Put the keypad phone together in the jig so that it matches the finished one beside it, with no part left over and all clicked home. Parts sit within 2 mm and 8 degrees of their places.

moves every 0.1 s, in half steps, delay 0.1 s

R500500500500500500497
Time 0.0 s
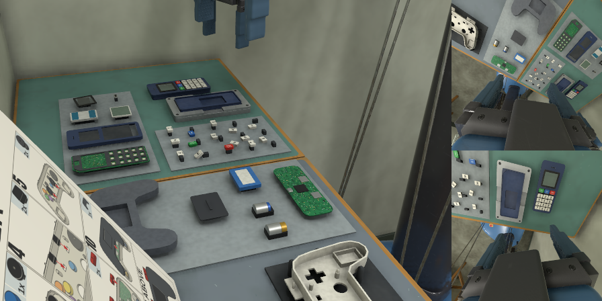C531 R500578498500600500435500576094e576533517 L501546417500600500435500576094e576513425

R497498497500502500500 L505504493500504500500
R492496490500506500492 L512514481500512500500
R486496483500508500500 L520522471500518500500
R483496479500510500494 L525526466500520500500
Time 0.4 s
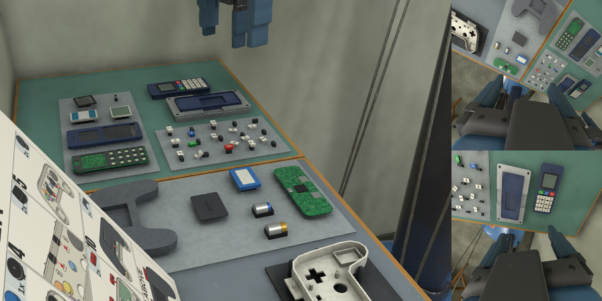C531 R498577496500600500438500579086e574533517 L504549413500600500442500581094e579515424

R481496478500512500500 L530528461500524500500
R478494476500514500493 L536528457500528500500
R476494473500514500500 L542530456500530500500
R475494471500514500494 L547530455500530500500
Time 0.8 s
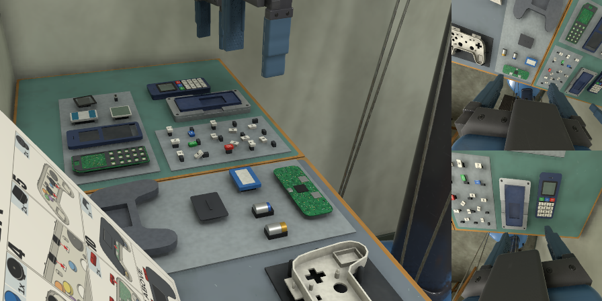C531 R493576491500600501447500585073e567534515 L511556404500600500460500592094e586519421

R475494471500516500500 L551528454500530500500
R476494473498516500494 L556526455500532500500
R476494473498514500500 L558522457500532500500
R476494473500514500495 L559518460498530500500
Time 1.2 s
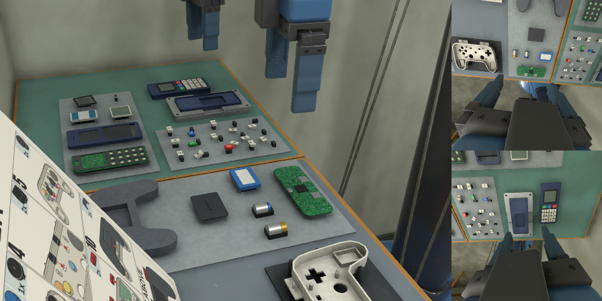C531 R488575484500600500457500590061e560534513 L524561394500600501483499599094e596525419

R478496474500514500500 L557514463498526498500
R481496478500512500497 L554512466500524498500
R482496482500510500500 L549510471500522500500
R484496483500510500500 L542510475500518500500
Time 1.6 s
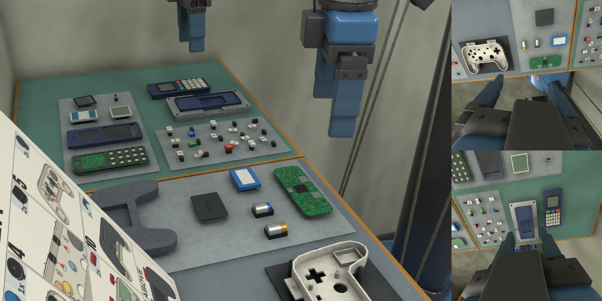C531 R483574479501600500466500594053e554533510 L536564386499600500503500600094e606528419

R491496488 L527506484500512498500
L511502494
R500500500
L500498500
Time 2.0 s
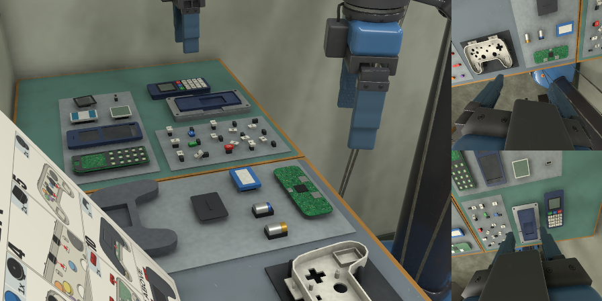C531 R482574477500600500468500595053e553533509 L539565384500600500508500600094e608529418

hold
R500506500 L500504500
R500518500e502518502 L500518500e502518502
R500534500e502536502 L500534500e502536502
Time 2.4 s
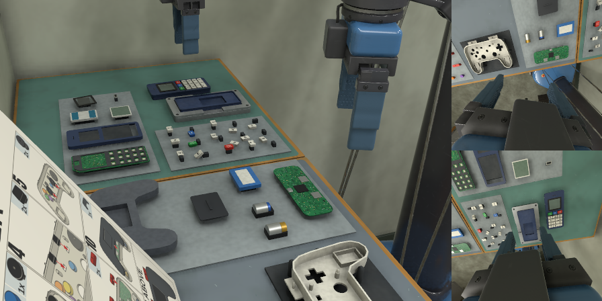C531 R482576477500600500468500595053e553534509 L539567384500600500508500600094e608530419

R500546500e502544502 L500546500e502544502
R500550500e502542502 L500550500e502542502
R500544500e502540502 L500544500e502542502
R500538500e502540500 L500538500e502540500
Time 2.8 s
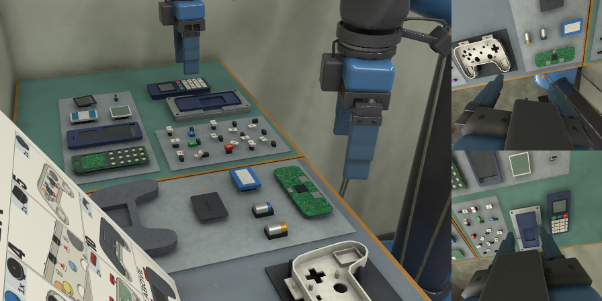C531 R482587477501600500468500595053e553544509 L539578384500600500508500600094e608540419

R500530500e500540500 L500532500e500540500
R500516500e498532500 L500518502e498532500
hold
L500498500
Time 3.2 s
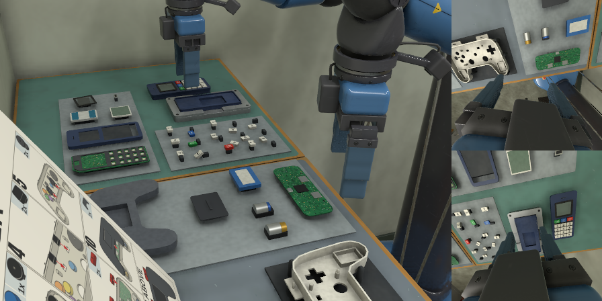C531 R482591477500600500468500595053e553550509 L539582384500600500508500600094e608546419

hold
hold
R498500500
R485502497
R467502491
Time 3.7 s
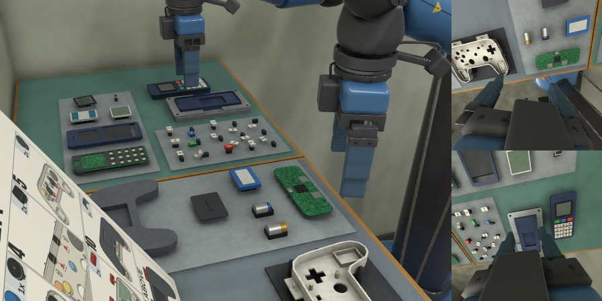C531 R481591477501600500468500595053e551550508 L539582384500600500508500600094e607546418

R446502485
R431504482
R425502484
R425502484
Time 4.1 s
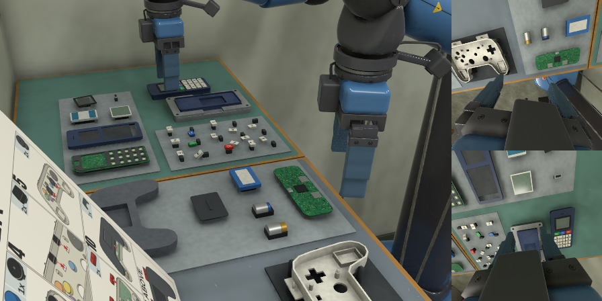C531 R468592474501600500468500595053e539547503 L539582384500600500508500600094e608546418

R426502481
R426502479
R426506481
R426510481
